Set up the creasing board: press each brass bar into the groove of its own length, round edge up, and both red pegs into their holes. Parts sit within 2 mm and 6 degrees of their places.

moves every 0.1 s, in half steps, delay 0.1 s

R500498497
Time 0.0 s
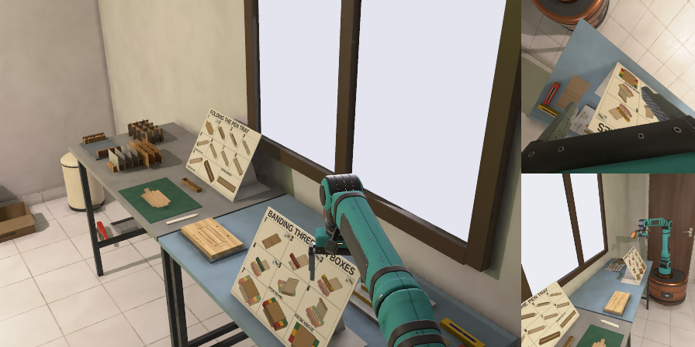C526 R542709533500600500401500511110

B500501499
B501505497
B501510493
B502515490
B503520487
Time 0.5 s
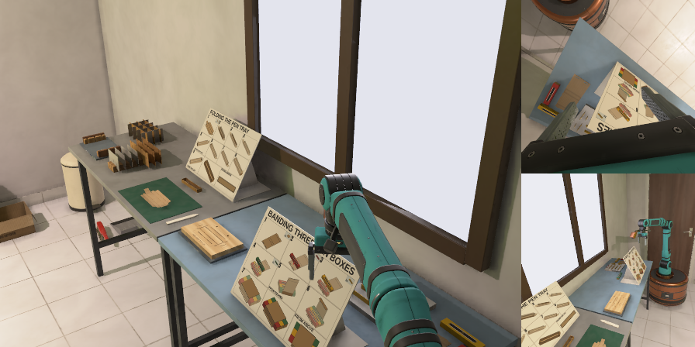C526 R542709534500600500401500512110

B504525483
B504530479
B505535477
B506539474
B507543471
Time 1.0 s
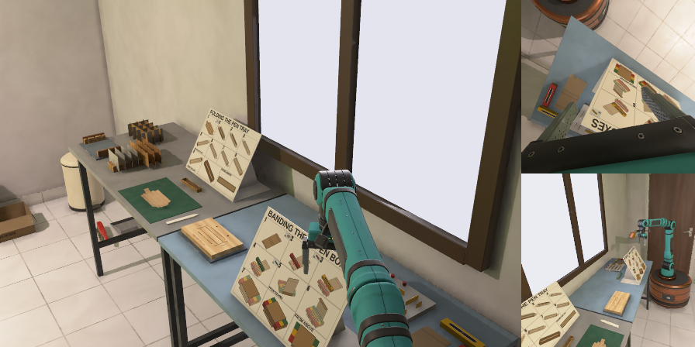C526 R538709540500600500402500519110

B508547468
B508551466
B509554463
B510557461
B510561459
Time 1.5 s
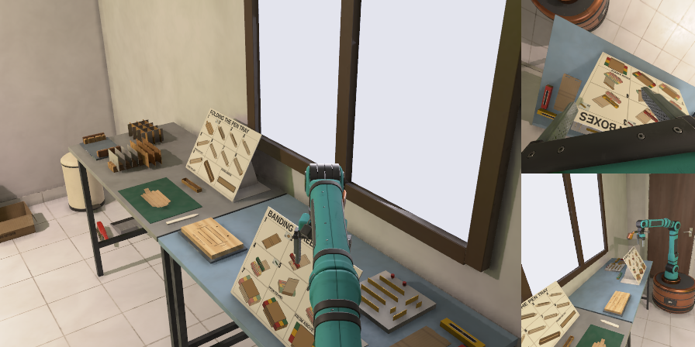C526 R533709550500600500405500532110

B510564457
B511566455
B512568453
B512570452
B513571452
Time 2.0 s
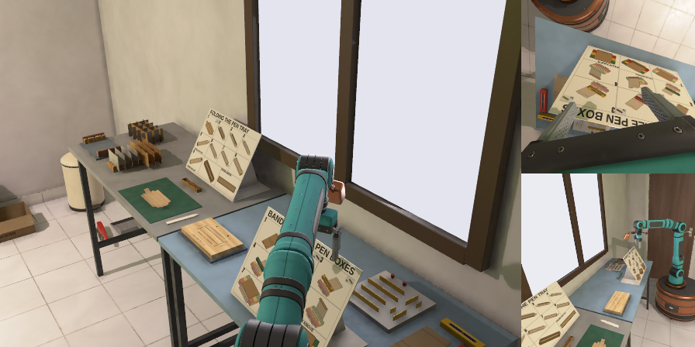C526 R529709563500600500412500547110

B513573451
B513574450
B513574449
B513574449
B513574450
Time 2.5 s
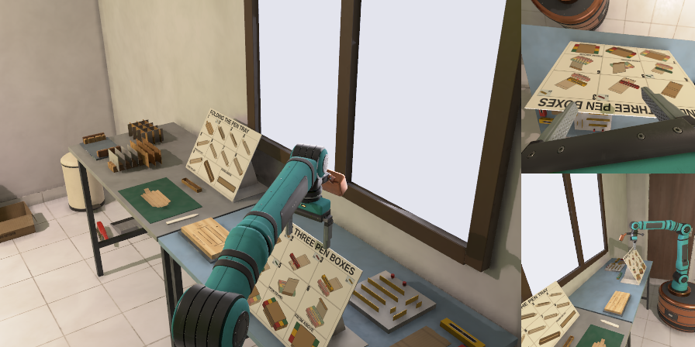C526 R527709580500600500422500563110

B513573450
B513572451
B512571452
B512570453
B512568453
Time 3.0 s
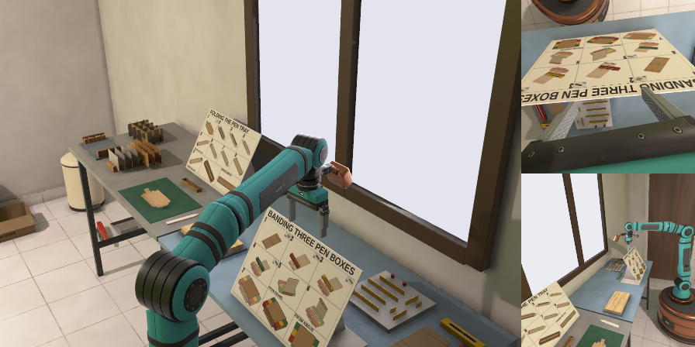C526 R528709596500600500435500576110

B512566455
B511564457
B510561459
B509557461
B509554463
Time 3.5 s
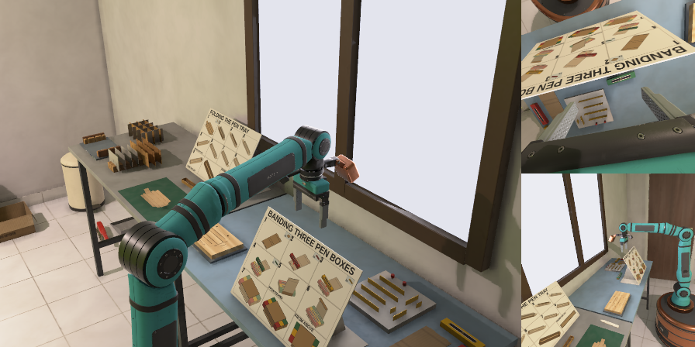C526 R532709609500600500449500586110

B508550466
B507547469
B507543471
B506538473
B505534477
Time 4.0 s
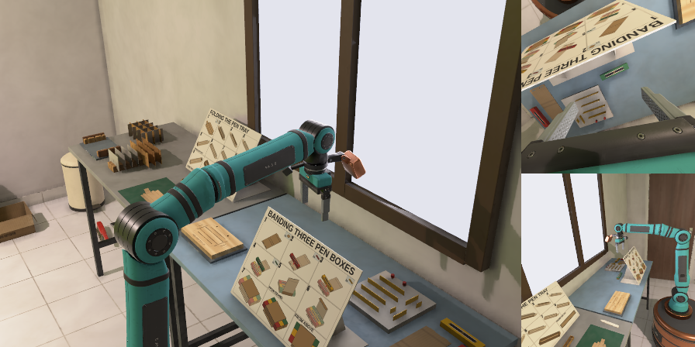C526 R536709619500600500459500591110

B504529480
B504525483
B503520487
B502515490
B501509493
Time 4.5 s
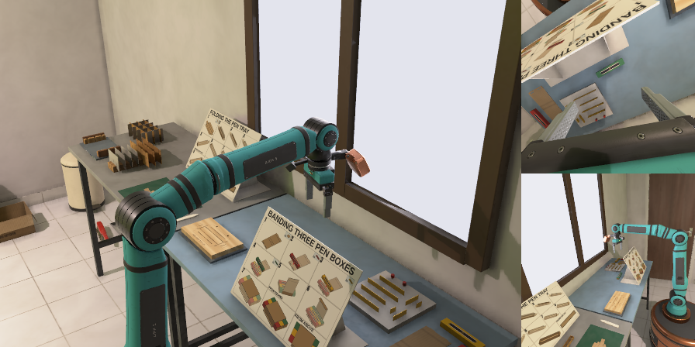C526 R538709624500600500465500594110

B501504497
hold
hold
hold
R514510486500498500460
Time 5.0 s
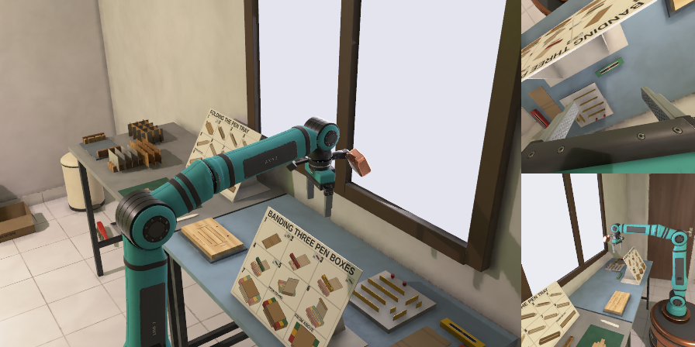C526 R539709624500600500466500594110

R533524474500496500460
R556544455500494500460
R569556442500494500460
R580564434500492500460
R586566431500490500474
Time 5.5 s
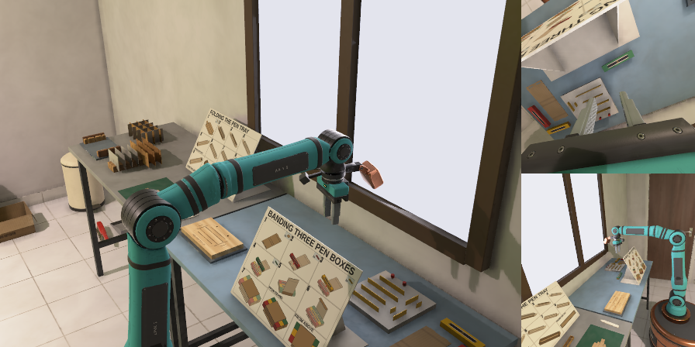C526 R549718616499600500463500593029

R588568430499490498500
R586568431499490498500
R586566431500488497500
R586566431502488499500
R588566430500488500500
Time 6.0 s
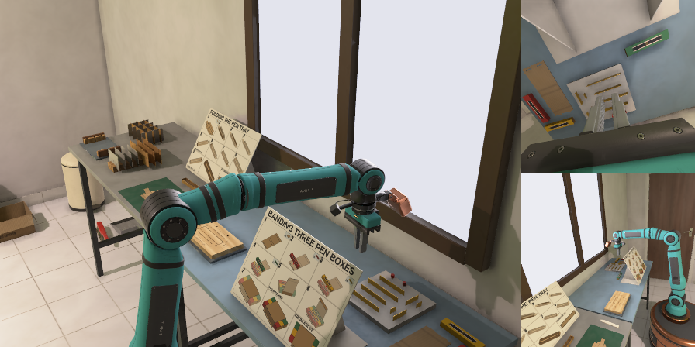C526 R569734600500600500455500589014

R589568432499490498500
R587572433499490498500
R583574437499490498500
R570580447499490498500
R554586459499492498500
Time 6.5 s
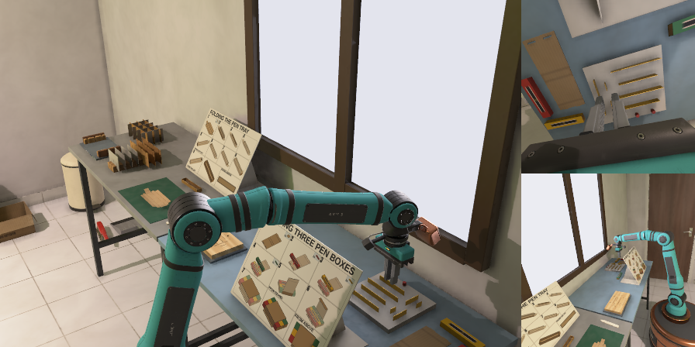C526 R590751584499600500447499585014

R533580474499494498500
R516570485499496498500
R503548495
R499534498
hold
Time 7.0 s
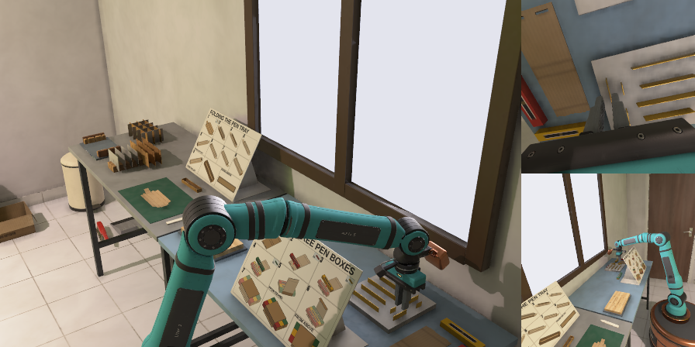C526 R596768579500600500444500583014

R498506501
hold
hold
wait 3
R497494500
hold
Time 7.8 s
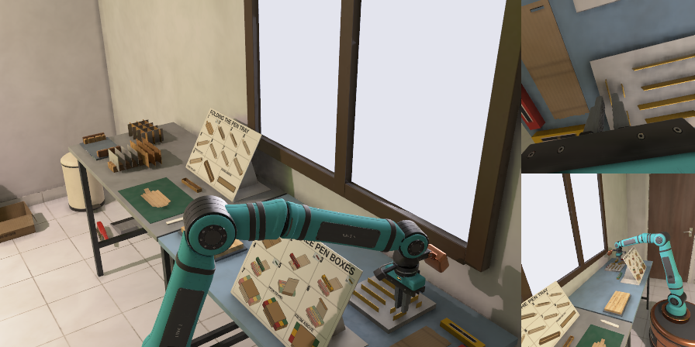C526 R596769579500600499444500583014

hold
hold
R496512501
R496524501500498500500
R496528501
R498522501
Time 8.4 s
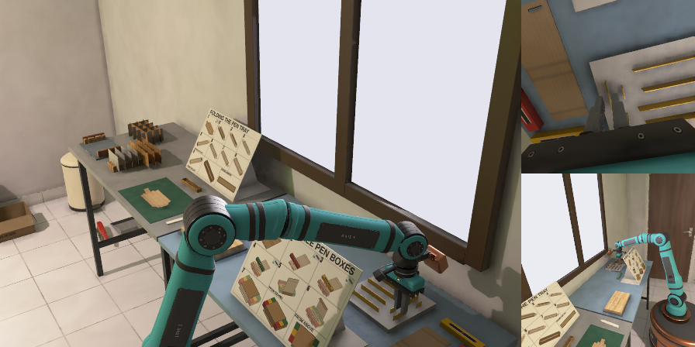C526 R595771580500600499444500583014

R498512501
R498506501
hold
hold
R497498500500500500486
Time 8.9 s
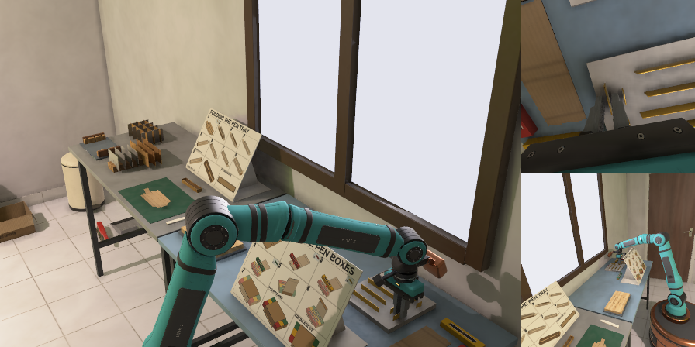C526 R595775580500600499443500582014

hold
hold
hold
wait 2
R499476498
R497452502
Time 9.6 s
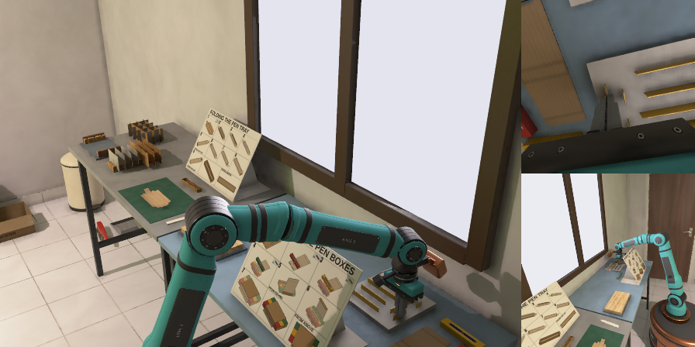C526 R595775580500600499443500582001

R484422515
R467408532
R444412552
R428424567
R417442579
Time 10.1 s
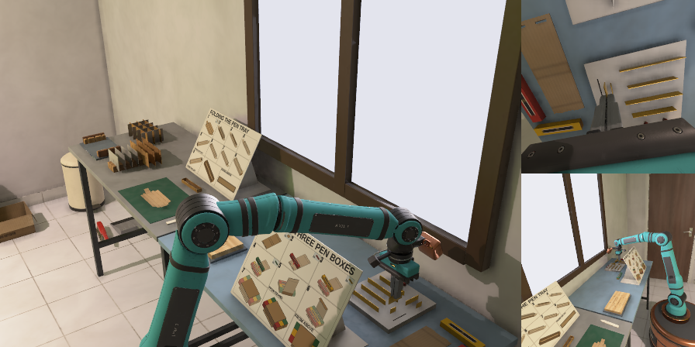C526 R590759585500600499443501582001

R414450581
R414456584
R412456585
R411458587
R409456585
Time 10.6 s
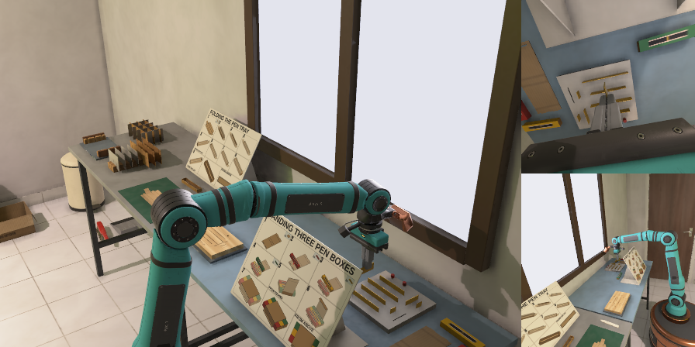C526 R571748604500600499443501582001

R411458584
R410458582
R412460583503502500500
R410458582
R408460581
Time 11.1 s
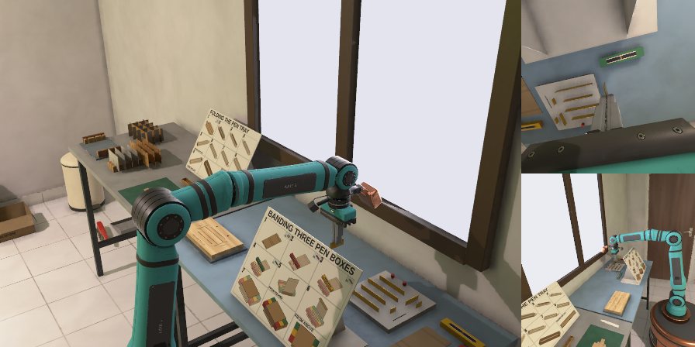C526 R551738624500600499444501583001

R406464580
R404470582
R403474580
R400480580
R399484578
